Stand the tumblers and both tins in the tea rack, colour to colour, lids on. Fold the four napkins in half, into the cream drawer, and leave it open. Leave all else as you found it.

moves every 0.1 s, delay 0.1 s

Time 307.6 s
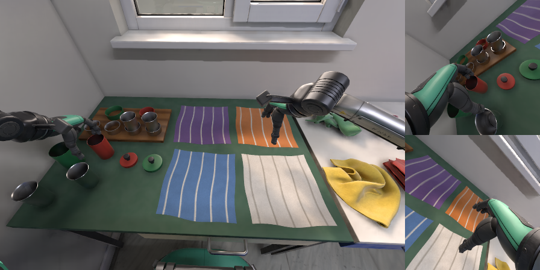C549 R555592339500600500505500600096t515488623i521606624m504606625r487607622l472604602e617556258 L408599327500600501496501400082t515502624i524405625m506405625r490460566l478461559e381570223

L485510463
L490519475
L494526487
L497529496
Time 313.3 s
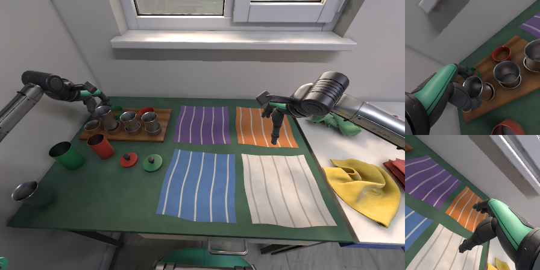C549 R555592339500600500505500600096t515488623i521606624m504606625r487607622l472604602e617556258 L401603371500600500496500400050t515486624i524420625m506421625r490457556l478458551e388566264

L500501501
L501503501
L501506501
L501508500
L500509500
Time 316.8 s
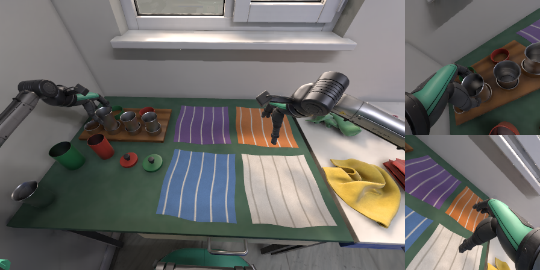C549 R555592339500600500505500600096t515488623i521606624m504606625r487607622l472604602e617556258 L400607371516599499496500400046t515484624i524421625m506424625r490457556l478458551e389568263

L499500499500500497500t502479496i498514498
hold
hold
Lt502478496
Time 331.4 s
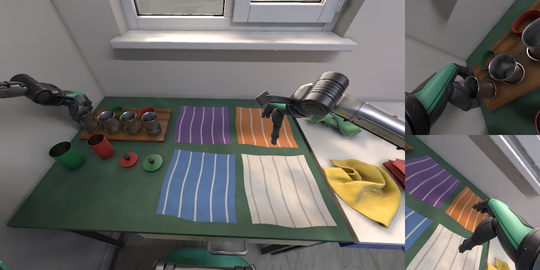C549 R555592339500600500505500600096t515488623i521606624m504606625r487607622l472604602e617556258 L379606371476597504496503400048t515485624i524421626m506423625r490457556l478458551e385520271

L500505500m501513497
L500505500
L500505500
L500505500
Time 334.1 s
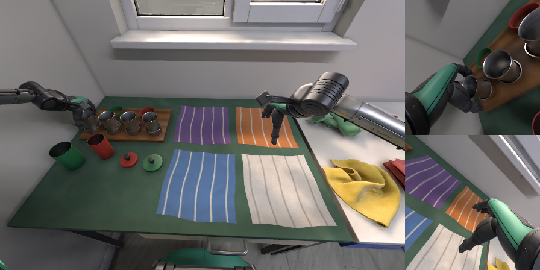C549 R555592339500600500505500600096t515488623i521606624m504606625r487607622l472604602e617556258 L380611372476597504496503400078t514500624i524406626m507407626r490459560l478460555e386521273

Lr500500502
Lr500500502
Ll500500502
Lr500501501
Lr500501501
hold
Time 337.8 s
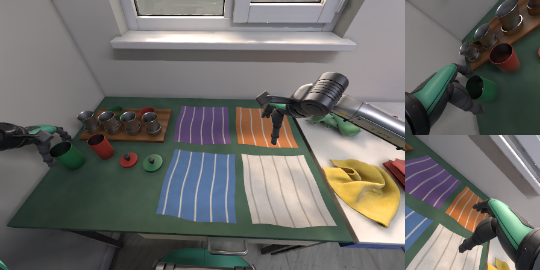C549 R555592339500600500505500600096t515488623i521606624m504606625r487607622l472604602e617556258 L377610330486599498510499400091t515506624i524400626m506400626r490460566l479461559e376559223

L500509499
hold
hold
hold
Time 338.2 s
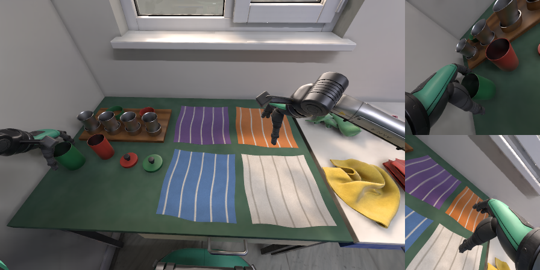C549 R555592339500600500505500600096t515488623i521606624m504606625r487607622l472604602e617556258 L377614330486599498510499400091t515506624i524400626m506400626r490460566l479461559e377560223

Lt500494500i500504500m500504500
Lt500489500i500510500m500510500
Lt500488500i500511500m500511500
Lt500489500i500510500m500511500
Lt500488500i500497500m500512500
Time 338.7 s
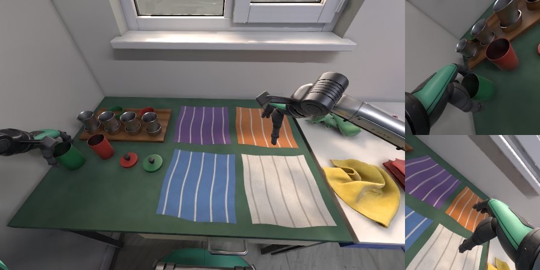C549 R555592339500600500505500600096t515488623i521606624m504606625r487607622l472604602e617556258 L377614330486599498510499400072t515496624i524409626m506409626r490460566l479461559e377560223

Lt500488500m500512500
Lt500497500i500502500m500502499
Lt500487499i499511500m500507498r500500498l500500498
Lt501476496i499516499m500513496r500500497
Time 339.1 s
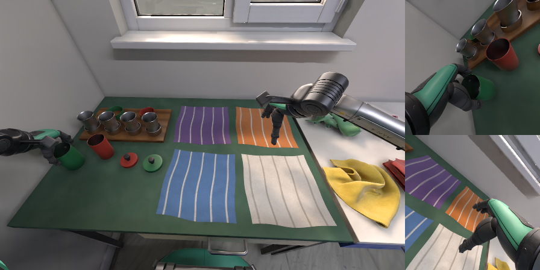C549 R555592339500600500505500600096t515488623i521606624m504606625r487607622l472604602e617556258 L377614330486599498510499400064t515490625i524408626m506414626r490460566l479461559e377560223

L500500500t501472495i499514499m500515497r500500497l501500497
Lt502471494i499515499m500516497r500500497
Lt502471494r500500497l501499498
Lr500500497l500499498
Lr500500497l500500498
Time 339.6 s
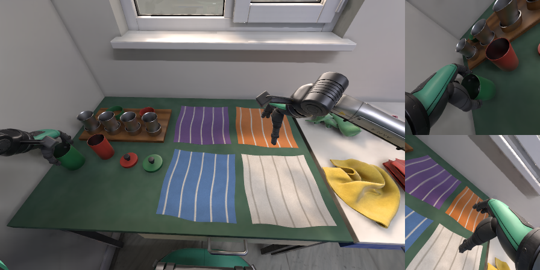C549 R555592339500600500505500600096t515488623i521606624m504606625r487607622l472604602e617556258 L377614330486599498510499400059t515489624i524413626m506415625r490460561l479460555e377560223

Lr500499497l500500498
hold
Lt501471495r500499498l500499498e504509499
Le510522498
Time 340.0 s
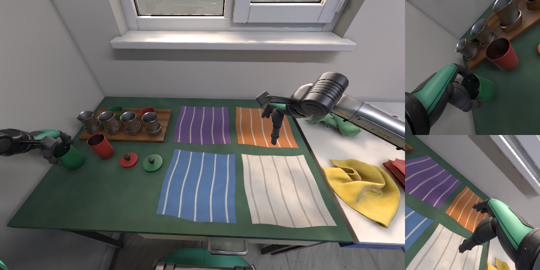C549 R555592339500600500505500600096t515488623i521606624m504606625r487607622l472604602e617556258 L377614330486599498510499400059t515489624i524413626m506415625r490459558l479460553e377560223

Le515531499
Lr499499499l500499499e518534500
Le520533502
L500498500e520530504
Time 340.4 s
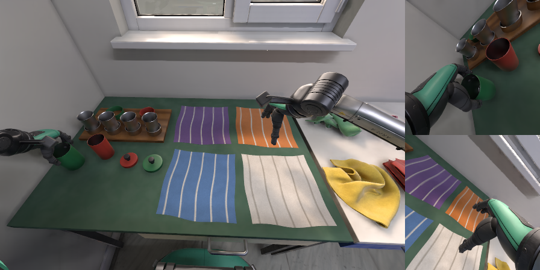C549 R555592339500600500505500600096t515488623i521606624m504606625r487607622l472604602e617556258 L377614330486599498510499400059t515489624i524413626m506415625r490459556l478459551e382570222

L501493501r500498499e512518504
L502487501
L502478502
L501470503
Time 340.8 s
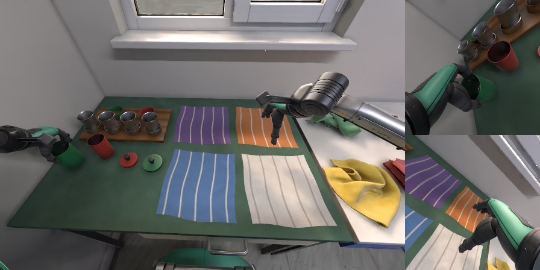C549 R555592339500600500505500600096t515488623i521606624m504606625r487607622l472604602e617556258 L378611330486599498510499400059t515489624i524413626m506415625r490457556l478458551e387578224

L501462506
L503459511
L506459521
L509464530
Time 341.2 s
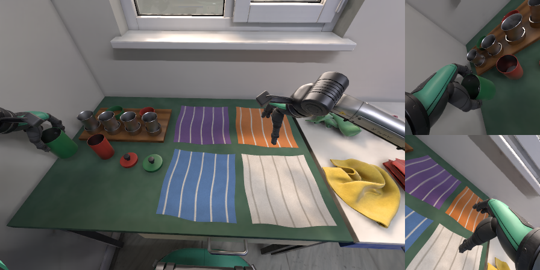C549 R555592339500600500505500600096t515488623i521606624m504606625r487607622l472604602e617556258 L378596333486599498510499400059t515489624i524413626m506415625r490457555l478458551e384574229

L511471537
L512479540
L510488543
L509494545
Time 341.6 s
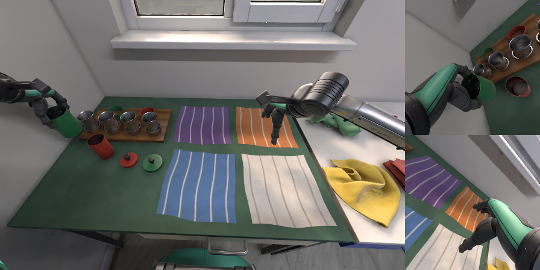C549 R555592339500600500505500600096t515488623i521606624m504606625r487607622l472604602e617556258 L383585348486599497510498401059t515489624i524413626m506415625r490457555l478458551e379563243

L510499547
L512500547
L513500548
L514499548
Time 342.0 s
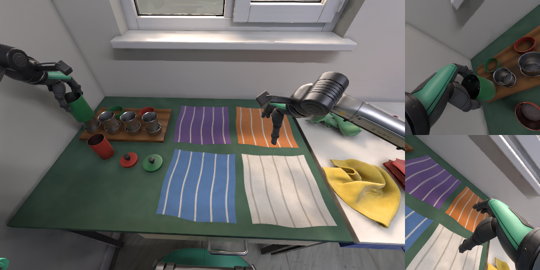C549 R555592339500600500505500600096t515488623i521606624m504606625r487607622l472604602e617556258 L386585366486599497510498401059t515489624i524413626m506415625r490457555l478458551e385563262

L514500548
L514502547
L513508544
L512515539
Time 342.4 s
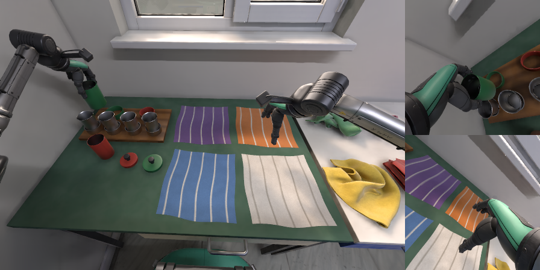C549 R555592339500600500505500600096t515488623i521606624m504606625r487607622l472604602e617556258 L391585385487599497510498401059t515489624i524413626m506415625r490457555l478458551e398561280

L508525527
L505532515
L502532506t503471494
L502528503
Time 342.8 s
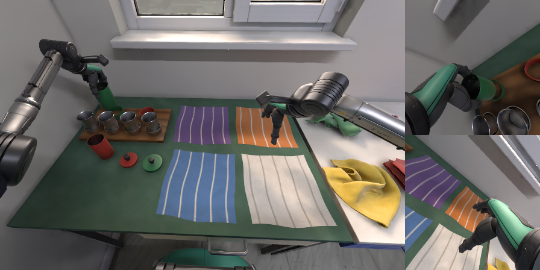C549 R554592339500600500505500600096t515488623i521606624m504606625r487607622l472604602e617556258 L394595395486599497510498401059t515489624i524413626m506415625r490457555l478458551e408558289

L501519502
L501514501
L500506500
L500502499
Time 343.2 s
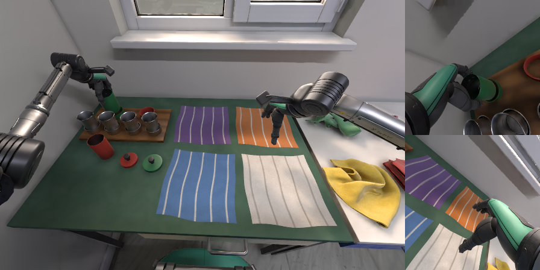C549 R555592339500600500505500600096t515488623i521606624m504606625r487607622l472604602e617556258 L394602396486599498510499400059t516489624i524413626m506415625r490457555l478458551e410560289

hold
hold
hold
L500501500
L500503500
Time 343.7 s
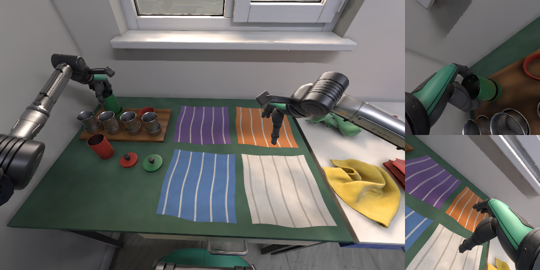C549 R555592339500600500505500600096t515488623i521606624m504606625r487607622l472604602e617556258 L394603395486599498510499400059t516489624i524413626m506415625r490457555l478458551e409561289

L500504500
L500505500
L500506500
L500506500
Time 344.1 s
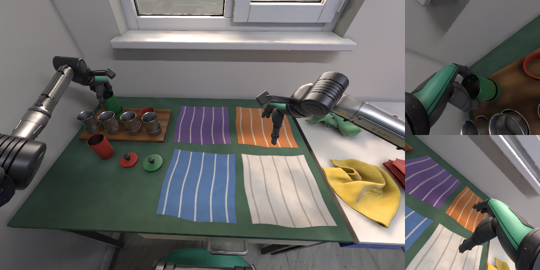C549 R555592339500600500505500600096t515488623i521606624m504606625r487607622l472604602e617556258 L394605396486599498510499400059t516489624i524413626m506415625r490457555l478458551e410561289

L500505500t501471495
L500505499
L501505499
L500505500
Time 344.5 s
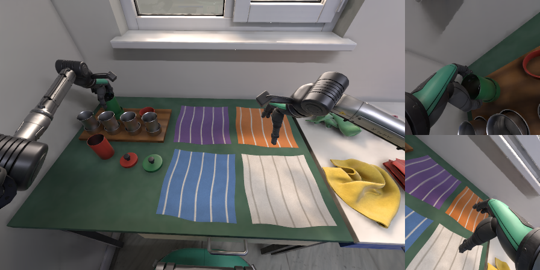C549 R555592339500600500505500600096t515488623i521606624m504606625r487607622l472604602e617556258 L394607395486599498510499400059t515489624i524413626m506415625r490457555l478458551e410562289

L500505500
L499504500
L500504500
L500504500
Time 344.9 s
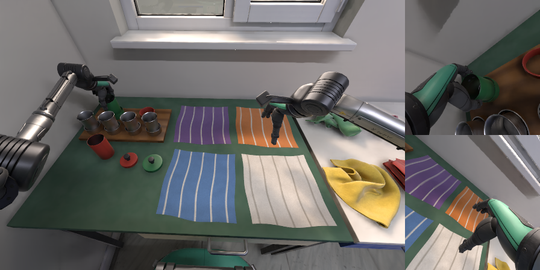C549 R555592339500600500505500600096t515488623i521606624m504606625r487607622l472604602e617556258 L394609396486599498510499400059t515489624i524413626m506416625r490457555l478458551e411562289

L501505499
L500506499
L500499500
L500499500
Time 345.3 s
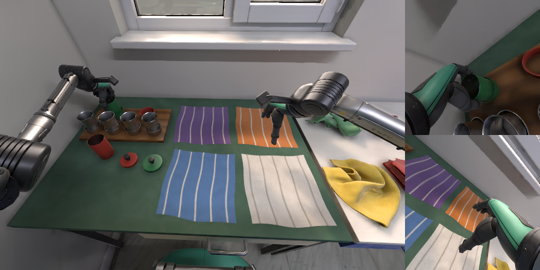C549 R555592339500600500505500600096t515488623i521606624m504606625r487607622l472604602e617556258 L394610396486599498510500400059t514488624i524413625m506415625r490457555l478458551e411563289

hold
hold
hold
hold
Lt502474495i499513499m501514497
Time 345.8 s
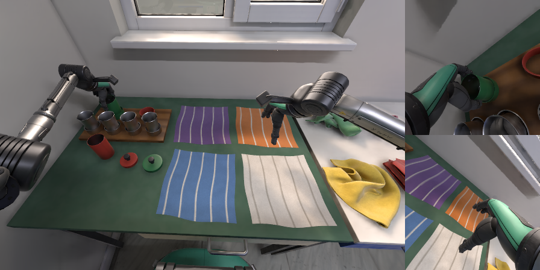C549 R555592339500600500505500600096t515488623i521606624m504606625r487607622l472604602e617556258 L394610396486599498510499400059t515489624i524413626m506415625r490457555l478458551e411562289

Lt501488499i499506500m500506499
Lt500501500i500499500m499500500
Li500499500m500499500
Lt500501500i500498500m500498500
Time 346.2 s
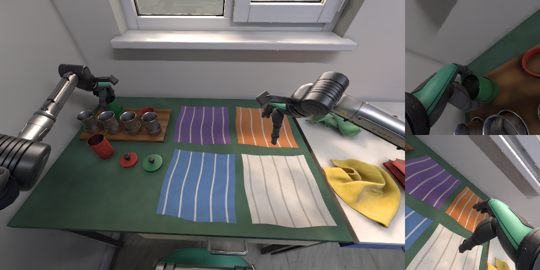C549 R555592339500600500505500600096t515488623i521606624m504606625r487607622l472604602e617556258 L394610396486599498510499400062t514491624i524412625m505414625r490457555l478458551e411562289

Lt500501500i500498500m500498500
Lt500503500i500496500m500497500
Lt500511500i500491500m500492500r500502504l500502504
Lt501513500i499491501m501488500l500501503
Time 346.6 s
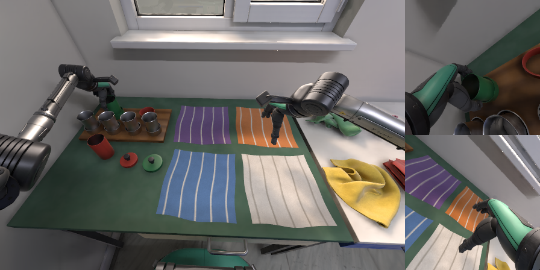C549 R555592339500600500505500600096t515488623i521606624m504606625r487607622l472604602e617556258 L394610396486599498510499400069t514493624i524408626m505411625r490457556l478458551e411562289

Li500493500m501492500r500502507l501502505
Li500499500r500500504l501500503
Li500503499r500500504l500500503
Li500499498l500500502
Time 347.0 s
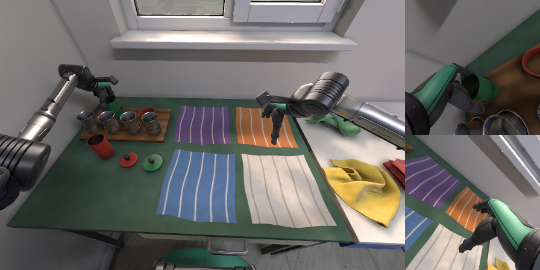C549 R555592339500600500505500600096t515488623i521606624m504606625r487607622l472604602e617556258 L394610396486599498510499400088t515505624i524403627m506401625r490459563l479460557e411562289

Lr500500502
Lr500500502l501500501
Ll501500501
Li500500501r500501501
Ll500501501
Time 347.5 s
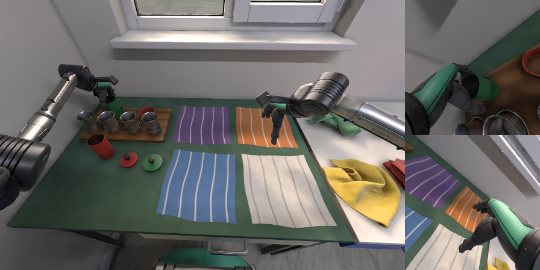C549 R555592339500600500505500600096t515488623i521606624m504606625r487607622l472604602e617556258 L394610396486599498510499400089t515505624i524401625m506401625r490459566l479460559e411562289

L500498500
L500493500i500501500
L500486500
L501479500
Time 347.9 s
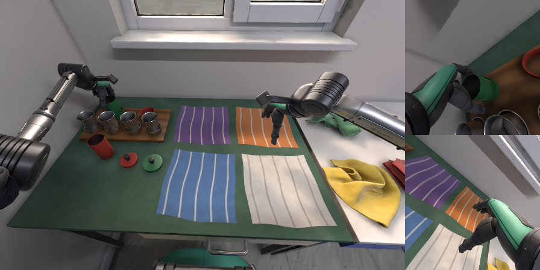C549 R555592339500600500505500600096t515488623i521606624m504606625r487607622l472604602e617556258 L394608396486599498510499400089t515505624i524402626m506401625r490460566l479461560e411562289

L502476500
L502476500
L501480500
L501488500
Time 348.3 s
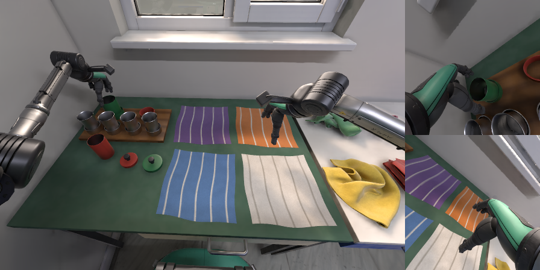C549 R555592339500600500505500600096t515488623i521606624m504606625r487607622l472604602e617556258 L394599396486599498510499400089t515505624i524402626m506401625r490460566l479461560e410560289

L500496500
hold
hold
L501498491
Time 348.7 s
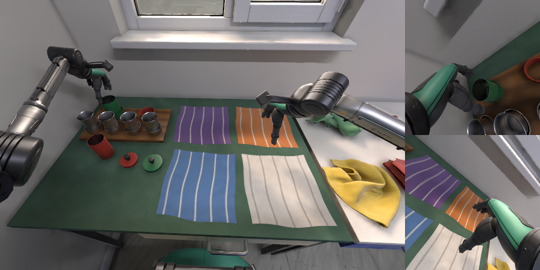C549 R555592339500600500505500600096t515488623i521606624m504606625r487607622l472604602e617556258 L394598396486599498510499400089t515505624i524402626m506401625r490460566l479461560e410559290

L503497482
L504498473500501499500
L505499467500501498500t500498500
L506500461500502497500t500499500m500501500
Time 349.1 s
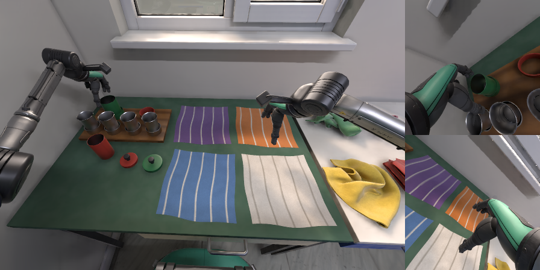C549 R555592339500600500505500600096t515488623i521606624m504606625r487607622l472604602e617556258 L396597388486599498509500400089t515505624i524402626m506401625r490460566l479461560e405564284

L506501457500503496500t500499500m500501500
L507502455500504496500i500501500
L507502455499504496500t500499500i500499500
L508501454499504495500i500501500m500501500e474499458
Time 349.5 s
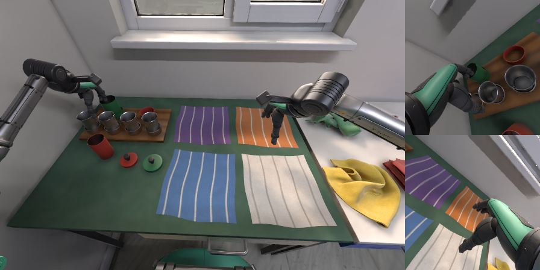C549 R555592339500600500505500600096t515488623i521606624m504606625r487607622l472604602e617556258 L399597369491600500504500400086t516503624i524402626m506402625r490460566l479461560e391571264

L507500454499504495500i500499500m500501500
L507501454499504495500i500502500m500501500
L508501456499503496500m500501500
L508501459499503496500
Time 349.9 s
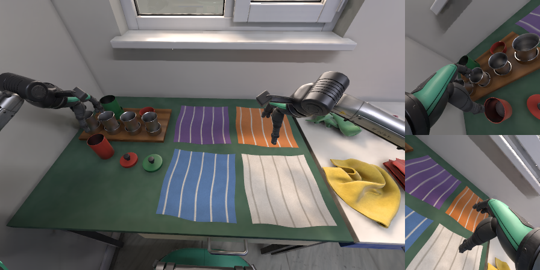C549 R555592339500600500505500600096t515488623i521606624m504606625r487607622l472604602e617556258 L402598351497600500499500400084t516503624i524404626m506403625r490460566l479461560e382568247

L507502465499503496500
L504508476
L502513487499501499500
L500513495
